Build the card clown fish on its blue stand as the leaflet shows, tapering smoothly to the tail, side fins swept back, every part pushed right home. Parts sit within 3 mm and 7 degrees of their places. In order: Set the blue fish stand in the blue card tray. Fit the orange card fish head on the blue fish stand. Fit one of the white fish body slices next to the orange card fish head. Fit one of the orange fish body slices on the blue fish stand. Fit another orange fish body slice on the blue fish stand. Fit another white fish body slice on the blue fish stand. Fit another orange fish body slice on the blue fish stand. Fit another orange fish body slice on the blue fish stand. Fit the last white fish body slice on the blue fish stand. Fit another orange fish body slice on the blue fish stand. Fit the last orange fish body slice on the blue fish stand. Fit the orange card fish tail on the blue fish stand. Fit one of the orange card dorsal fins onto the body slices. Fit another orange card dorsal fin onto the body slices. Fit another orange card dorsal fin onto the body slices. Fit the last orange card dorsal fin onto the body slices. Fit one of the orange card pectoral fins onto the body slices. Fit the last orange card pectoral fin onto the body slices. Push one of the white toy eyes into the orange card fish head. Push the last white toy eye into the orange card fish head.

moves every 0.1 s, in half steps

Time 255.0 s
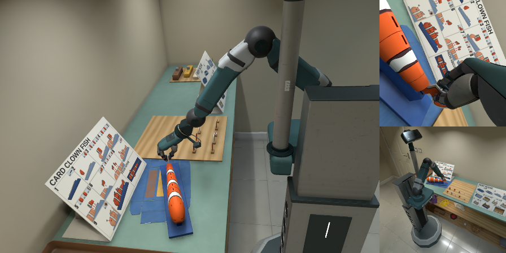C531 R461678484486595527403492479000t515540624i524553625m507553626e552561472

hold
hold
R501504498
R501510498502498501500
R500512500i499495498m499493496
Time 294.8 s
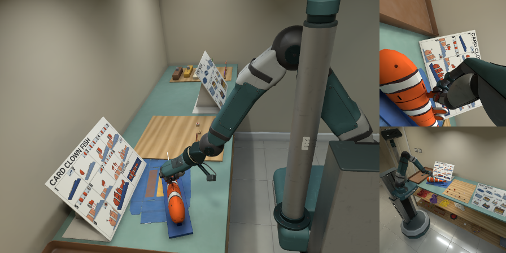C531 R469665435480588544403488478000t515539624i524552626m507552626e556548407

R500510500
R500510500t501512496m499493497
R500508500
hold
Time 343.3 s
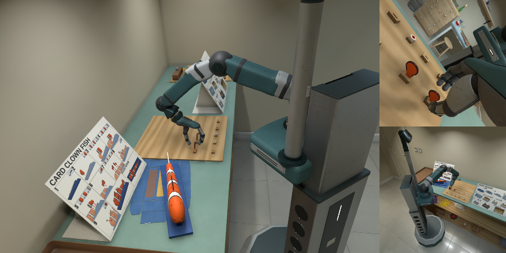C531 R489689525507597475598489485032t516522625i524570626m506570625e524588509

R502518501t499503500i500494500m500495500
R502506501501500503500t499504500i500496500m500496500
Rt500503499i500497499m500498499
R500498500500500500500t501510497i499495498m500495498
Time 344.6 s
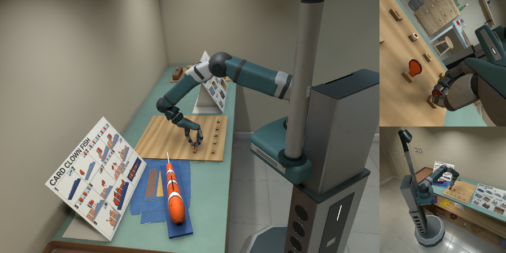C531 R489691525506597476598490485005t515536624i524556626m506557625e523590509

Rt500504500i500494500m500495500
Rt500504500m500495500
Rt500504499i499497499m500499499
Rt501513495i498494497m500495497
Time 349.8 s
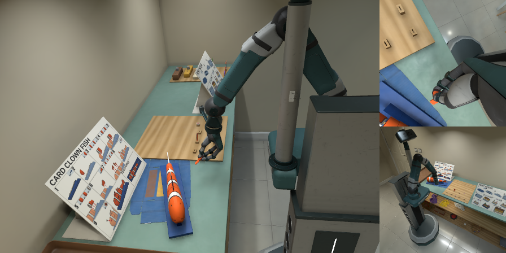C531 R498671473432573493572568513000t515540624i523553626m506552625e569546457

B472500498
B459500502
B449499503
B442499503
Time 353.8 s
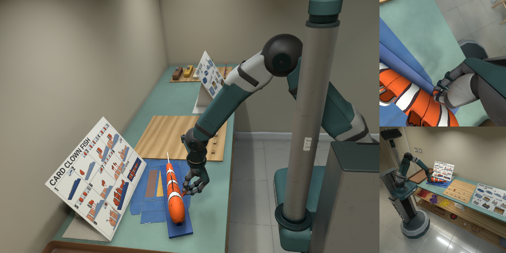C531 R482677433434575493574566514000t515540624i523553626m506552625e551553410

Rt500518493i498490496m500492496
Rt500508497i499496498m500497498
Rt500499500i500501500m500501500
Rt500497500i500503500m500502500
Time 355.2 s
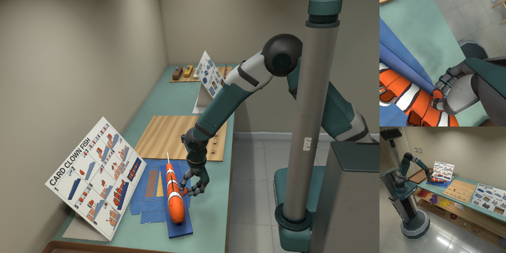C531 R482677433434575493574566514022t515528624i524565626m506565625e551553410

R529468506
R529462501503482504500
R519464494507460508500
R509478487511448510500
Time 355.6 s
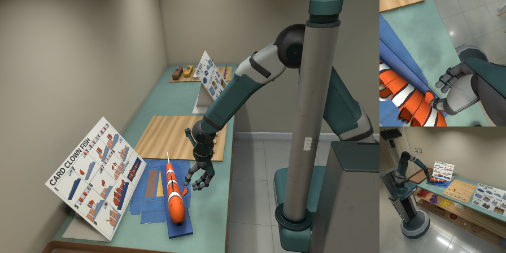C531 R487670433434573486569567526022t515528624i524566626m506565625e559547409

R506490483512440511500
R505498480515438510500
R504500479517438511500
R502500479520438510500
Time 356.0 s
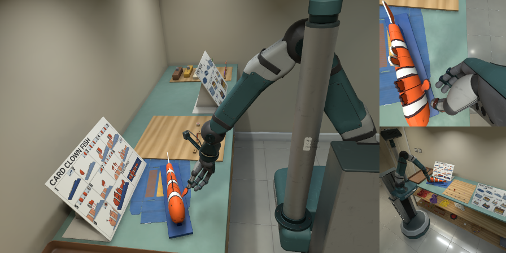C531 R488669428440571464544567560022t515528624i524566626m506565625e563545407

R502500479521438508500
R504498479522440509500
R501498480522440509500
R502498479525440508500
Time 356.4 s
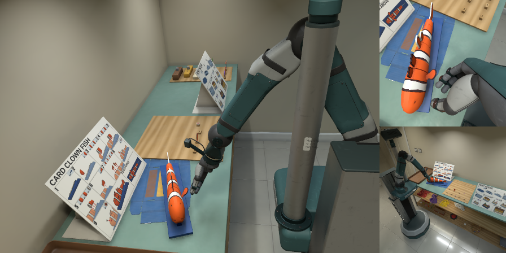C531 R489668423455575452506556582022t515528624i524566626m506565625e565544406

R503500477526440506500
R502498474528440507500
R502498474528442507500
R502496474529442506500
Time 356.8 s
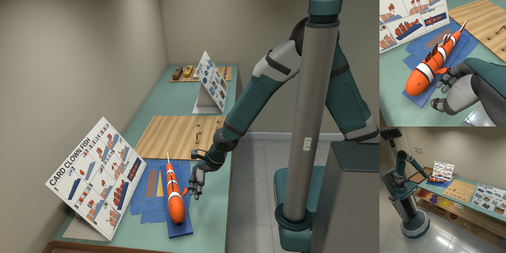C531 R491669418473583452465538586022t515528624i524566626m506565625e566543405

R502496474530442506500
R503496472532444507500
R503498472532444507500
R503498472533444506500
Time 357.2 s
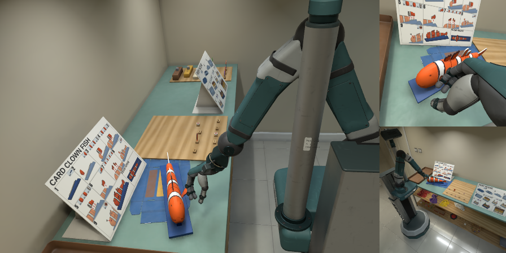C531 R492668414487593465430516569022t515528624i524566626m506565625e568542402

R504498471533446506500
R506498471535448506500
R506498471534448508500
R505498473530456506500
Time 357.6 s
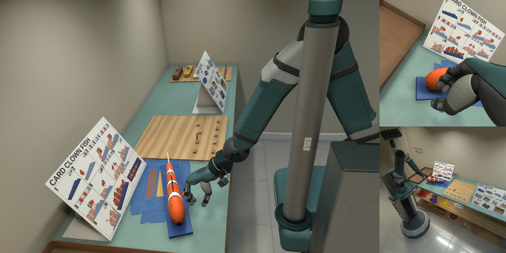C531 R493668409493599487407498538022t515528624i524566626m506565625e569541400

R502500479525464504500
R502500487516478504500
R501500494
R500500496500498500500
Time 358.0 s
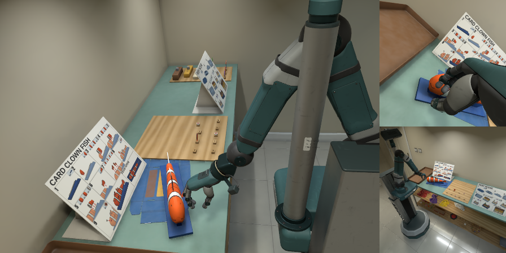C531 R493668407491600498402492520022t515528624i524566626m506565625e569541399

hold
R500500500
B503500500
B509500500
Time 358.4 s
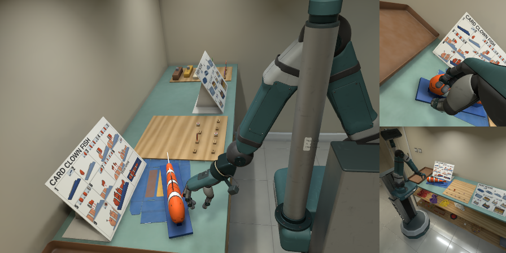C531 R493668407492600498402492520022t515528624i524566626m506565625e569541399

B517500500
B526500500
B533500500
B540500500
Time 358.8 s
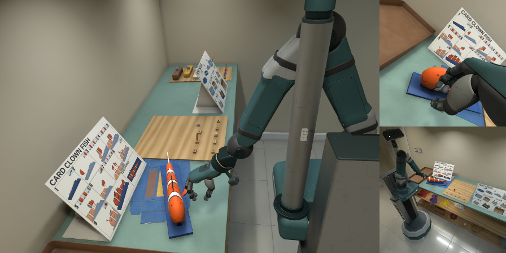C531 R495668417492600498402493520022t515528624i524566626m506565625e571541409

B546500500
B552500500
B557500500
B562500499
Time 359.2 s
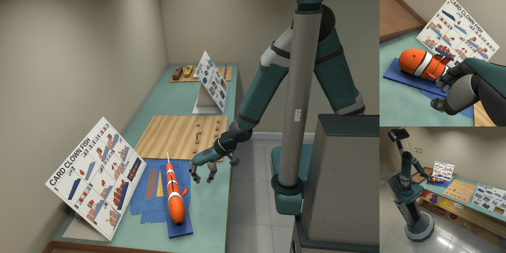C531 R498668439492600498402493520022t515528624i524566626m506565625e574541431

B566500499
B569500499
B570500499
B571500499
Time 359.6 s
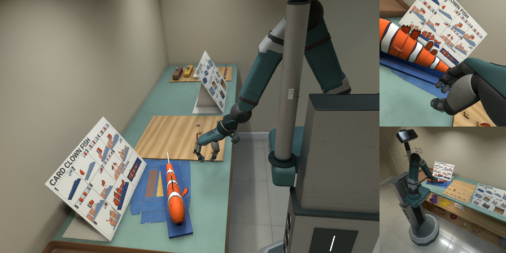C531 R503668468492600498402493520022t515528624i524566626m506565625e579541460

B572500499
B571500500
B569500500
B566500499
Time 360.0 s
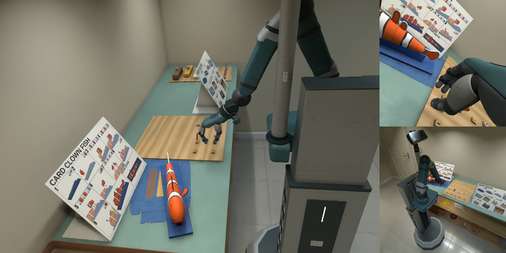C531 R509668499492600498402493520022t515528624i524566626m506565625e584541491

B563500499
B559500499
B554500499
B548500500
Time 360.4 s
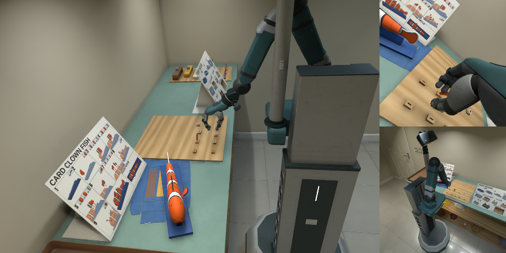C531 R513668525492600498402493521022t515528624i524566626m506565625e589541516

B542500500
B535500500
B527500499
B520500500
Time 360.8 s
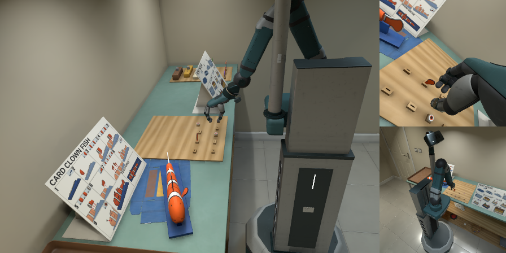C531 R516668540492600498402493521022t515528624i524566626m506565625e591541532

B512500500
hold
hold
R496502498t500499500i500501500m500501500
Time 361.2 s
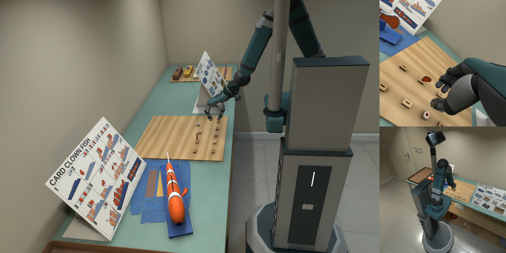C531 R516668543492600498402493521022t515528624i524566626m506565625e592541535

R482510500t500487500i500513500m500513500
R464520500500498500500t500480500i500520500m500519500
R438532498m500517500
R420540498500496500500m500509500
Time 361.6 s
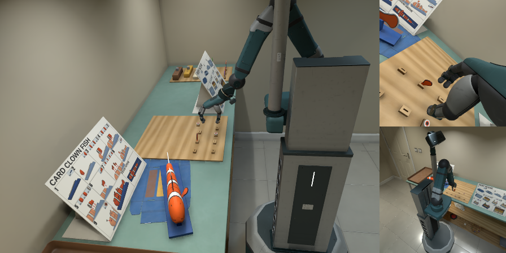C531 R508672543492600498402493520056t515512624i524583626m506582625e584545536

R423544497
R433542495
R451536495499498502500
R468530497
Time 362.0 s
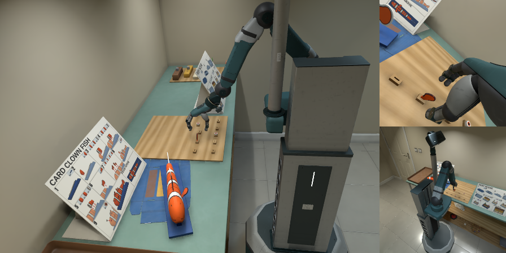C531 R494681542493600497402493518062t515508624i524585626m506585625e570554537

R485518499
hold
hold
hold
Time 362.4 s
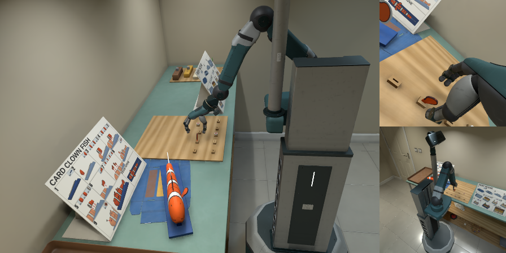C531 R492684542492600497402493518062t515508624i524586626m506585625e568557537

hold
hold
R501498503
hold
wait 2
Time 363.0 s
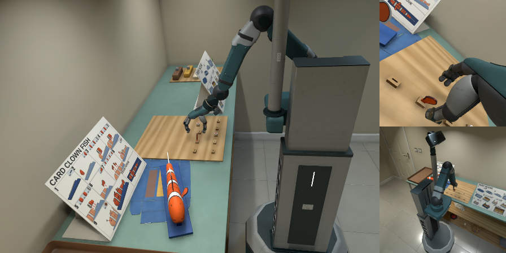C531 R492683543492600498402493518062t515508624i524586626m506585625e568556537

R504516500500500500500t500513500i500489500m500488500
R506532501
R504538500t500512500i500488500m500488500
R502530501t500510500i500488500m500489500
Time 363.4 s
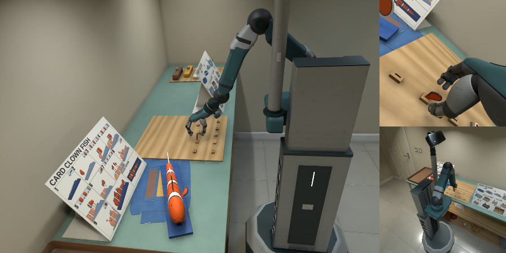C531 R493689543492600498402493518039t515520624i524574626m506574625e565560537

R502518501t500508500i500494500m500495500
Rt500502500i500494500m500495500
Rt500503500
Rt501503499i499496499m500497499
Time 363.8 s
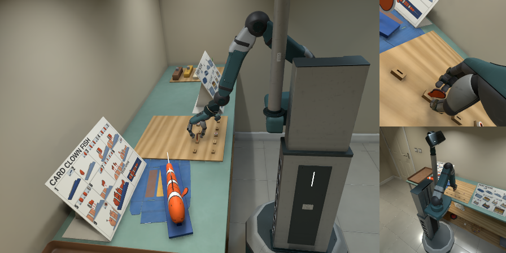C531 R493691543492600498402493518025t515526624i524566626m506566626e563561538

Rt500504500i500493500m500495500
Rt500504500m500495500
Ri500495500m500495500
Rt500504500i500493499m500495500
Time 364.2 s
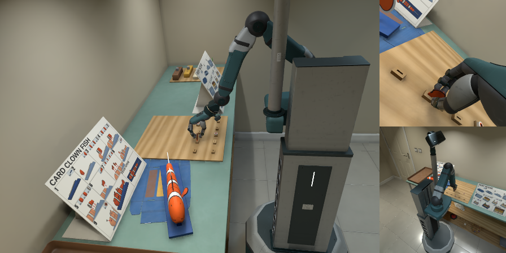C531 R493691543492600498402493518014t515531624i524559626m506561625e563561538

Rt500504500i500494500m500495500
Rt500504500i500495500m500495500
Rt500504500i500495500m500495500
Rt500504500i500499499m500495500
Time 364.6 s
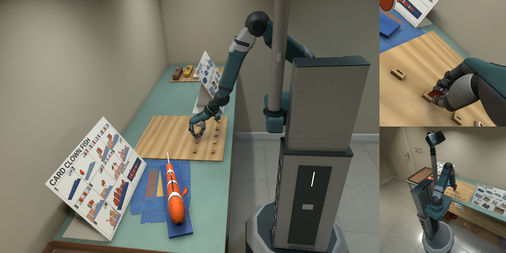C531 R493691543492600498402493518003t515535624i524554626m506555625e563561538

Rt500504500i499499499m500496500
Rt500504500m500500499
Rt500504499i499496499m500497498
Rt501512495i498492497m499492496
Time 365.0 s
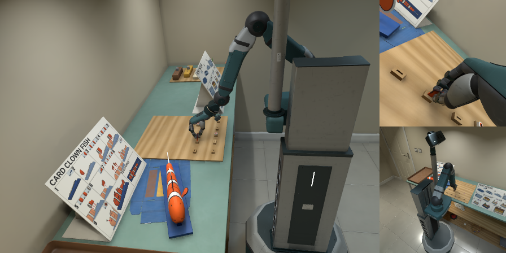C531 R493691543492600498402493518000t515539624i524553626m507553625e563561538

Rt502520491i497488495m499488494
Rt502521491i497488495m499488494
hold
hold
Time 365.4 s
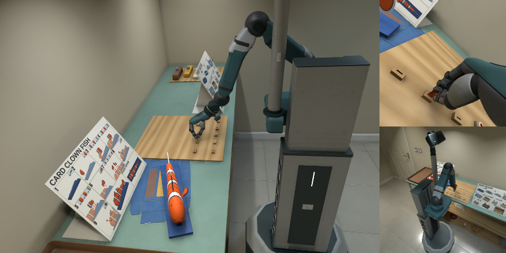C531 R493691543492600498402493518000t515539624i524552625m508552625e563561538

R501498498
R503492499
R503486499
R502474501
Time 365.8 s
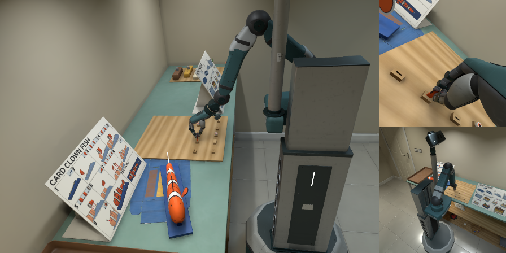C531 R493689543492600498402493518000t515539624i524552625m508552625e564560537

R502464505499502497500
R508444524499504488500
R514428547498508477500
R522428572497512467500
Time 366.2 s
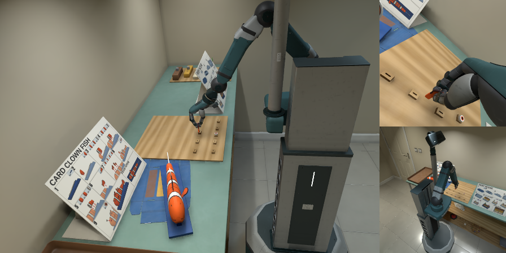C531 R496677550504600497403504522000t515539624i524551625m508552625e572553538

R529438589496514460500
R533446598492514458500
R533450602490516457500
R533450607489516456500
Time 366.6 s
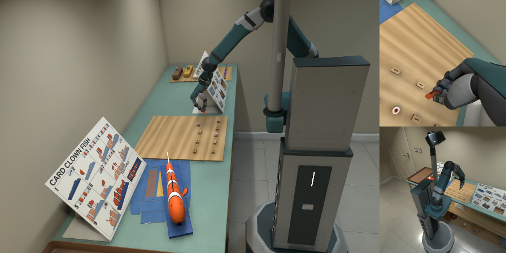C531 R504665569533594488412535532000t515539624i524551625m508552625e578550545

R537452608486516457500
R539456605484516461500
R537458600483514462500
R530466582482512469500
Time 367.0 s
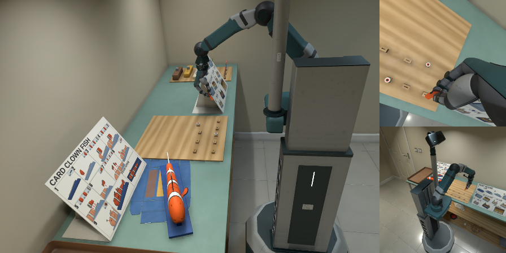C531 R513655590555579473429562535000t515539624i524551625m508552625e575555556

R522474563486508475500t503521491i497490496m497489494
R512486533491504487500
hold
hold
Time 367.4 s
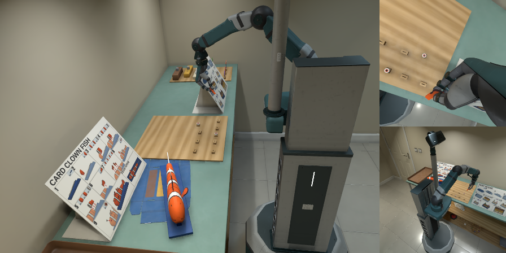C531 R515652596561572467436569533000t515539624i523552625m504551625e573560562

Rm501490495
R500500500
hold
B499500500
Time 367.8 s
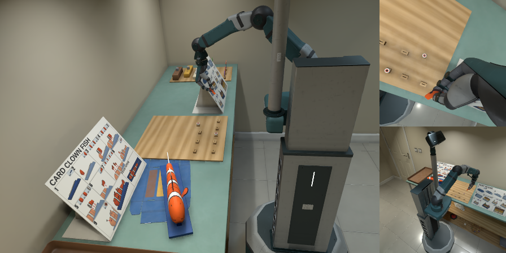C531 R515652596561572467436569533000t516539624i524552626m507551625e573560562

B493500500
B483500501
B474500501
B466500501
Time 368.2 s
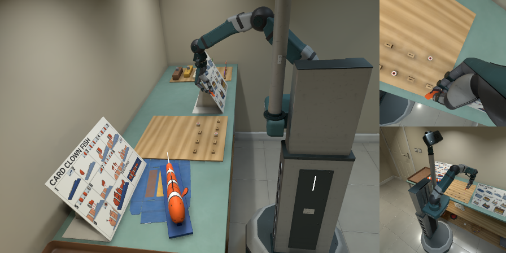C531 R513652587561572467436569533000t516539624i524552626m507551625e572560556

B458500501
B451500501
B445500501
Rt501521491m498489494 B440500502
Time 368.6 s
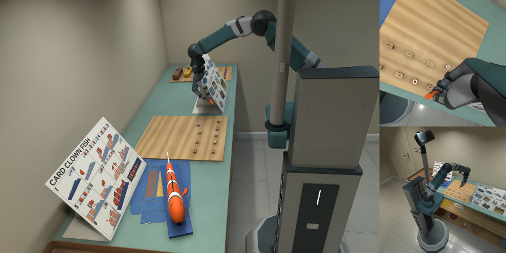C531 R510652566561572467436569533000t516539624i524552626m507551625e568560536

B436500502
B432500502
B430500502
B430500502
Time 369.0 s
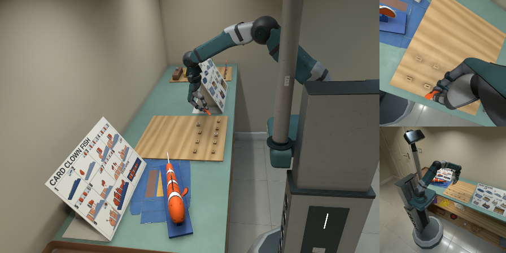C531 R504652536561572468435569533000t516539624i524552626m507551625e563560507

B430500502
B432500502
B434500502
B438500502
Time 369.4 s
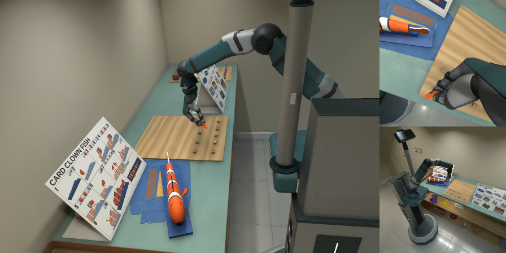C531 R499652506561572468435569532000t516539624i524552626m507551625e558560477

B443500502
B449500502
B456500502
B464500501
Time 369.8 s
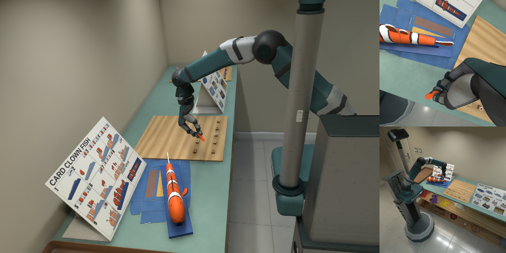C531 R496652484561572469435569532000t516539624i524552626m507551625e555560455

B472500500
B480500500
B489500500
R501500503 B497500503
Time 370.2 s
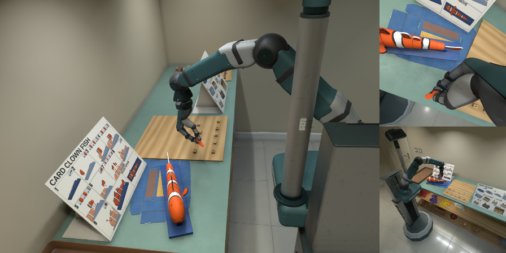C531 R494652477561572469435569532000t516539624i524552626m507551625e553560445

Rt500521491i498490496m498490494 B504500511
B509500523
B514500536
R499500497m501491495 B518500548
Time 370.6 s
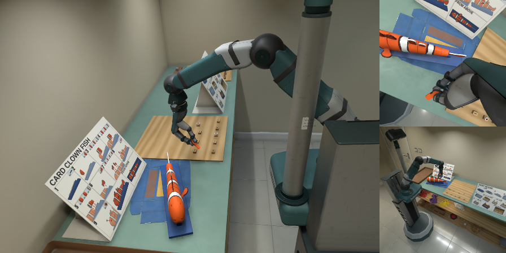C531 R489652473564572474433569526000t515539624i525552626m504551625e551560445

B522501559
B524501567
Ri497491496m499489494 B526501571
B527502575
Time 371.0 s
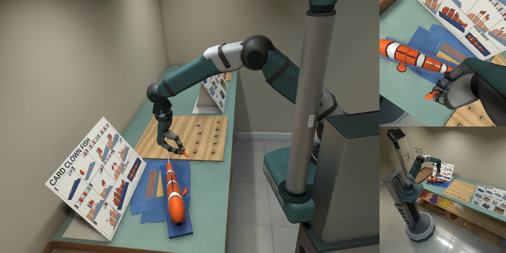C531 R477652458568572487429569512000t515540624i524552625m507552625e543560444

R500500500 B528502578
R499500497 B528502575
B526501570
B524501565
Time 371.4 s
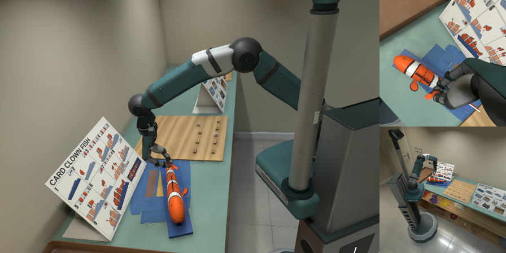C531 R467652441569572502428569496000t515540624i524552625m507552625e535560441

B521501557
B517501547
R501500503 B512500534
B508500521
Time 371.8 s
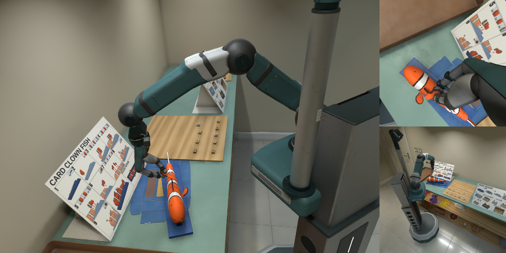C531 R463652429568572511429569487000t515540624i524552625m507552625e530560439

R501498503 B504500509
hold
hold
hold
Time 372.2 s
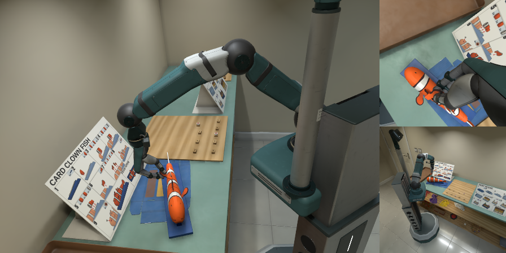C531 R463652429568572512429569486000t515540624i524552625m507552625e529560439

R489514499 B500500500
R475532496
R461556493499502502500
R453572492
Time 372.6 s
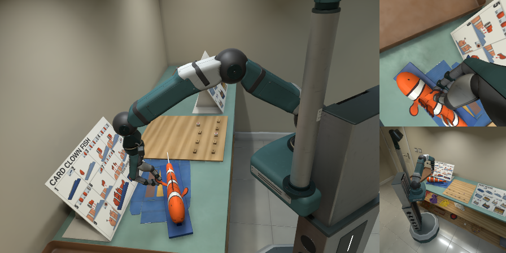C531 R457661428568573511429569487000t515540624i524552625m507552625e524566438

R464574495
R482566500501500503500
R505548503
R519532503
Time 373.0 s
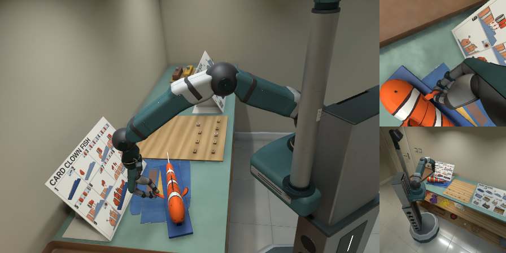C531 R454673428567573511428568487000t515540624i524552625m507552625e518575437

R514516503
hold
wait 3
R500500500500500500500
R501500498
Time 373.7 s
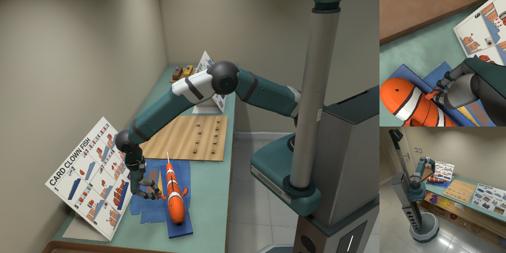C531 R456675428567573511428568487000t515540624i524552625m507552625e519574437

hold
hold
hold
R502502501499502502500
R504504504500502504500
